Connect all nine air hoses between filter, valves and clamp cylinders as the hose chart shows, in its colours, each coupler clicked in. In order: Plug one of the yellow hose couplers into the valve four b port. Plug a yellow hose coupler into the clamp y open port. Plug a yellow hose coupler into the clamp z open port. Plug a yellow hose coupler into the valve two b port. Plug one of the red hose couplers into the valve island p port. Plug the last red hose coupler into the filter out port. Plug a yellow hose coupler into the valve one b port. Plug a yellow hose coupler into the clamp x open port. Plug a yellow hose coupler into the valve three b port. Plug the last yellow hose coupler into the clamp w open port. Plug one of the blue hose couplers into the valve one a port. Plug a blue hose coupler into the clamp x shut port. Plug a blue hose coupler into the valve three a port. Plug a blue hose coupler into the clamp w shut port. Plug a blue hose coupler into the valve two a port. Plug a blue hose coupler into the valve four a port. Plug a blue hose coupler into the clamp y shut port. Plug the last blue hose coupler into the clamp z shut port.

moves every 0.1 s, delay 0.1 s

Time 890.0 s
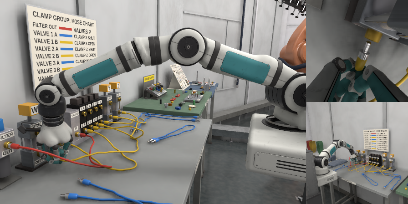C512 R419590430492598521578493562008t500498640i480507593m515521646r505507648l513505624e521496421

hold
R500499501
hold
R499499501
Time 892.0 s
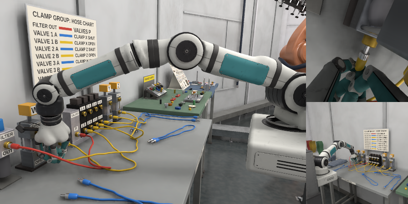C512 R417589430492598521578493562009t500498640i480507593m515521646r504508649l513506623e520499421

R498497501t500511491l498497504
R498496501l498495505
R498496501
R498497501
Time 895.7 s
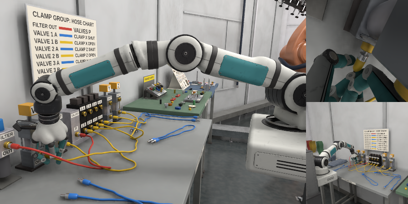C512 R415588431490597521575493566024t500482644i480506595m515521646r491514654l512507626e520499421

R503497500501489500500r494506502l503494497
R502497500501489500500r494506502l502492496
R502497499501489500500r495507502l500492498
R502497499501489501500r495507501l499494498
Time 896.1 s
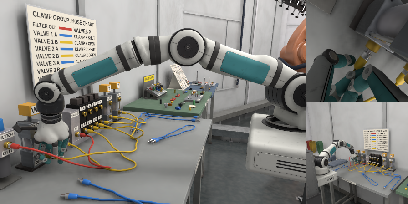C512 R415587431487597521563492577028t500482644i480506593m515521646r487518655l514501623e522495422

R502497497501488501500r495507501l497500501
R502496496502488501500t500499501r495507501l495506503
R502496495503488502500l496509504
R502497498504488502500l500505502
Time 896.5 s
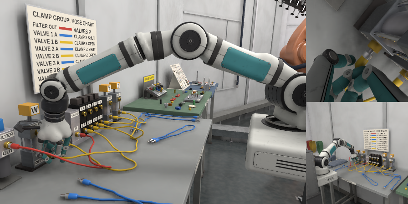C512 R416587430482597518550493586031t500481645i480506593m515521646r485521656l511502624e524490421

R502497501503489502500r495507501l502501500
R503497501502489503500t500499501r495507501
R503497500502489503500r495507501
R503498500502489503500r495507501l501499499
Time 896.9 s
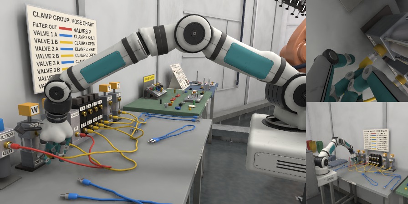C512 R416586429475595518534491594034t500480646i480506593m515521646r483524657l511505625e526485421

R502498500502490503500r495507501
R503497500502490502500r495507501
R503496500502490503500r495507501
R503496500502490504500r495507500
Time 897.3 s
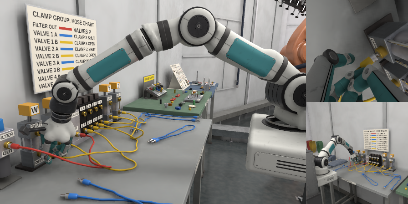C512 R416585429469593517519489597040t500480647i480506593m515521646r478530658l512504625e529481422

R503496500502492504500r496505500
R503496500502493505500r496505500
R503495500502493506500r495506500
R504495501502493506500
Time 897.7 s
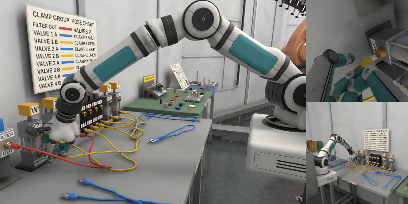C512 R417584429460590515508487599041t500480647i480506593m515521646r477532658l512504625e532477422

R504495500501494505500
R503496500501495504500
hold
hold
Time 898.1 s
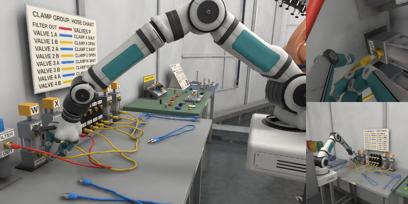C512 R417582429453587514501485599043t500480647i480506593m515521646r475534658l512504625e534473422

hold
hold
Rt500504500r495507500
hold
hold
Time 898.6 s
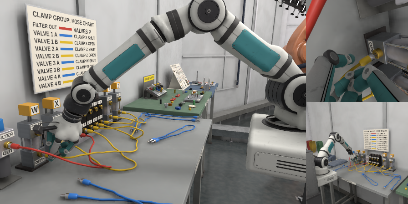C512 R417582429453587514501485599043t500482647i480506593m515521646r473537658l512504625e534474422

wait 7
Rr499502500
hold
Rr499501500
hold
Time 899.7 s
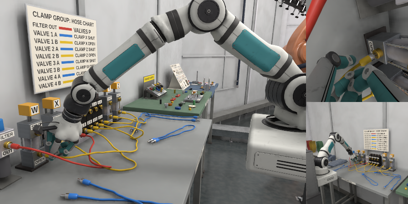C512 R417582429453587514501485599045t500484647i480506593m515521646r471540658l512504625e534474422

hold
R501500502500499501500
R500501504500498501500
R500501504500498501500
R501500503
hold
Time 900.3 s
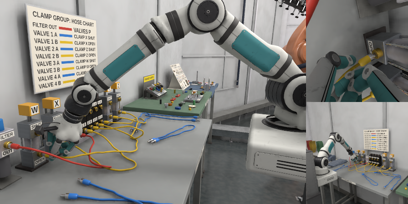C512 R417583430451587513499485599045t500484647i480506593m515521646r471540658l512504625e534474423

hold
R501499500
hold
Rr495507499
Rr503497500
Rr503497500
Rr502497500
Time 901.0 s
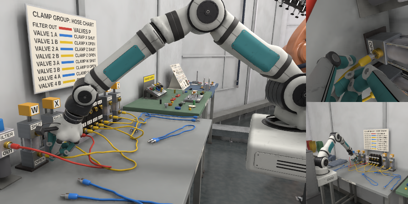C512 R417583430451586513499485599045t500484647i480506593m515521646r471540658l512504625e534474423

hold
hold
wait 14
Rr495507500
hold
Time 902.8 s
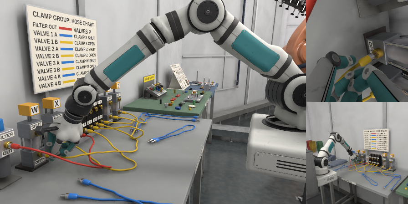C512 R417583430451586513499485599042t500484647i480506593m515521646r474536658l512504625e534474423

Rr495507500
Rr495507499
Rr495507499
Rr495507499
Rr495507499
Rr495507499
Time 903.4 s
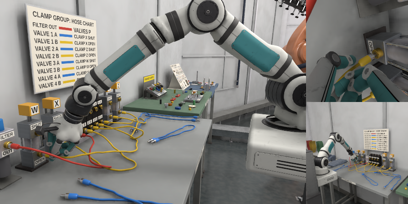C512 R417583430451586513499485599048t500483647i480506593m515521646r468544658l512504625e534474423

Rr495507499
Rr495507499
Rr495507499
Rr495507498
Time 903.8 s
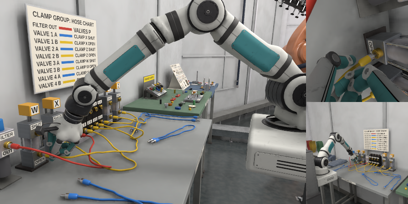C512 R417583430451586513499485599053t500483647i480506593m515521646r464550657l512504625e534474423

Rr495507498
R501496500r495507498
R501494499
R501492499r495507498
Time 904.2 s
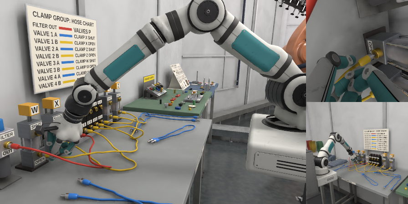C512 R417583430451586513499485599056t500483647i480506593m515521646r461554656l512504625e534474423

R501492499r495507498
R501491498
R501491498r497504499
R502492499r499501500
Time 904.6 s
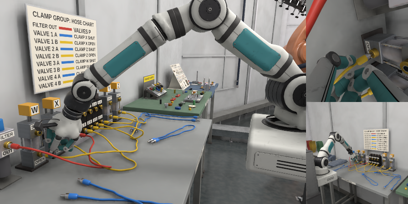C512 R417579429451586513499485599062t500483647i480506593m515521646r456560654l512504625e535472423

R502493499r501499500
hold
Rr499502499
R501499501r496505498
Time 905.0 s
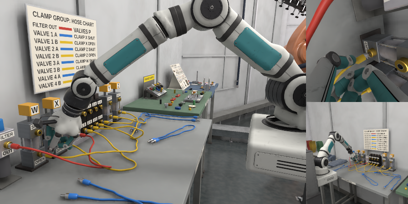C512 R417578428451586513499485599058t500483647i480506593m515521646r460556655l512504625e536471423

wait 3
Rr495507498
hold
Rr495507498
Rr495507497
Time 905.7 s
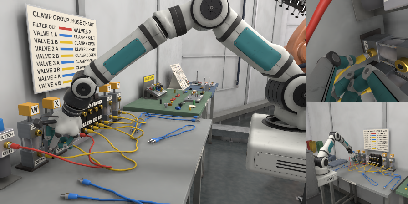C512 R417578428451586513499485599062t500483647i480506593m515521646r456561654l512504625e536471423

Rr495507497
Rr495506497
Rr496506496
Rr496506496
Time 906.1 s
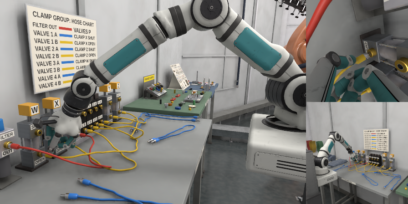C512 R417578428451586513499485599068t500483647i480506593m515521646r450568651l512504625e536471423

Rr497504497
Rr501499500
Rr503496501
Rr504495501
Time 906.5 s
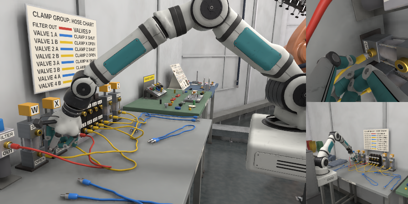C512 R417578428451586513499485599071t500483647i480506593m515521646r449571648l512504625e536471423

Rt500502500r498503497
Rr507491502
Rt500502500r512484504
hold
